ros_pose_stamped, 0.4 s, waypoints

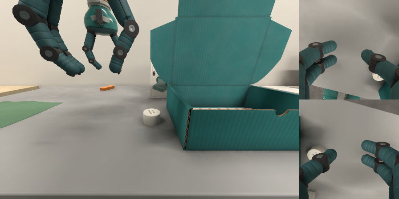R 338 76 156, 1 0 -100, -29 96 0, 35, tips 0 -26 145, 12 25 147, -12 25 147. L 542 143 156, -1 0 -100, 29 -96 -1, 35, tips 0 26 145, 12 -25 147, -12 -25 147. Base. Head 0 19. Camera 189 0 153, 95 0 -32, 0 -100 0
right_pose: {position: {x: 0.3376, y: 0.0764, z: 0.1561}, orientation: {x: -0.144, y: 0.990, z: 0.001, w: 0.003}}
right_gripper: {position: 0.0346}
right_thumb: {thumb_x: 0.0000, thumb_y: -0.0264, thumb_z: 0.1454}
right_index: {index_x: 0.0115, index_y: 0.0253, index_z: 0.1467}
right_middle: {middle_x: -0.0115, middle_y: 0.0253, middle_z: 0.1466}
left_pose: {position: {x: 0.5421, y: 0.1435, z: 0.1559}, orientation: {x: -0.989, y: -0.147, z: 0.003, w: 0.003}}
left_gripper: {position: 0.0345}
left_thumb: {thumb_x: 0.0000, thumb_y: 0.0262, thumb_z: 0.1453}
left_index: {index_x: 0.0115, index_y: -0.0254, index_z: 0.1469}
left_middle: {middle_x: -0.0115, middle_y: -0.0254, middle_z: 0.1468}
base: {forward: 0.0000, left: 0.0000, turn_left: 0.000}
head: {pan: 0.000, tilt: 0.331}

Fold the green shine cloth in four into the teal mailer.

right_pose: {position: {x: 0.3442, y: 0.1388, z: 0.1463}, orientation: {x: 0.003, y: 1.000, z: 0.001, w: 0.006}}
right_gripper: {position: 0.0348}
right_thumb: {thumb_x: 0.0000, thumb_y: -0.0265, thumb_z: 0.1454}
right_index: {index_x: 0.0115, index_y: 0.0258, index_z: 0.1466}
right_middle: {middle_x: -0.0115, middle_y: 0.0255, middle_z: 0.1465}
left_pose: {position: {x: 0.5670, y: 0.1432, z: 0.1460}, orientation: {x: -1.000, y: 0.000, z: -0.001, w: 0.003}}
left_gripper: {position: 0.0347}
left_thumb: {thumb_x: 0.0000, thumb_y: 0.0263, thumb_z: 0.1452}
left_index: {index_x: 0.0115, index_y: -0.0259, index_z: 0.1468}
left_middle: {middle_x: -0.0115, middle_y: -0.0255, middle_z: 0.1467}
base: {forward: 0.0001, left: 0.0004, turn_left: 0.000}
head: {pan: 0.002, tilt: 0.331}
